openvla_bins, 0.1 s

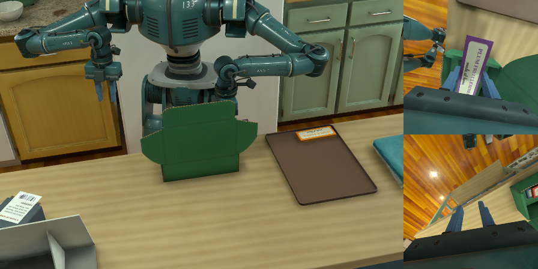R -315 -124 1713, 2 86 51, 99 7 -16, 35. L 82 -27 1646, 5 81 59, 18 57 -80, 47. Base. Camera 1938, -4 -81 -59

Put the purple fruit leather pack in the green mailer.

128 128 128 128 128 128 81 107 133 127 128 128 128 97 128 128 128
